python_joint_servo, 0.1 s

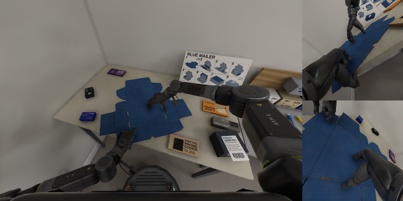R joints 77 24 -104 67 123 -44 -65, 509 -42 816, 1 2 -100, 2 100 2, 93, tips 15 -7 124, 21 100 126, 3 102 125, -13 102 121, -28 101 104. L joints 1 47 -62 128 -39 -52 74, 307 104 794, 42 -14 -90, -85 28 -44, 28, tips 16 -17 107, 16 -77 108, 6 -44 74, -10 -40 66, -21 -39 60. Torso joints 323. Base. Head 0 49. Camera 75 -1 1411, 65 0 -76, 0 -100 0
right.servo_j([1.353, 0.411, -1.815, 1.168, 2.142, -0.760, -1.135])
right.gripper.move(0.093)
right.move_thumb(0.015, -0.007, 0.124)
right.move_index(0.021, 0.100, 0.126)
right.move_middle(0.003, 0.102, 0.125)
right.move_ring(-0.013, 0.102, 0.121)
right.move_little(-0.028, 0.101, 0.104)
left.servo_j([0.017, 0.819, -1.075, 2.237, -0.683, -0.911, 1.296])
left.gripper.move(0.028)
left.move_thumb(0.016, -0.017, 0.107)
left.move_index(0.016, -0.077, 0.108)
left.move_middle(0.006, -0.044, 0.074)
left.move_ring(-0.010, -0.040, 0.066)
left.move_little(-0.021, -0.039, 0.060)
torso.move(0.323)
base.move(0.000, 0.000, 0.000)
head.move(-0.002, 0.849)

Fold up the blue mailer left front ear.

right.servo_j([1.340, 0.392, -1.833, 1.144, 2.131, -0.757, -1.126])
right.gripper.move(0.091)
right.move_thumb(0.016, -0.003, 0.125)
right.move_index(0.021, 0.103, 0.125)
right.move_middle(0.000, 0.107, 0.126)
right.move_ring(-0.012, 0.102, 0.121)
left.servo_j([0.033, 0.828, -1.074, 2.263, -0.652, -0.927, 1.277])
head.move(0.000, 0.848)
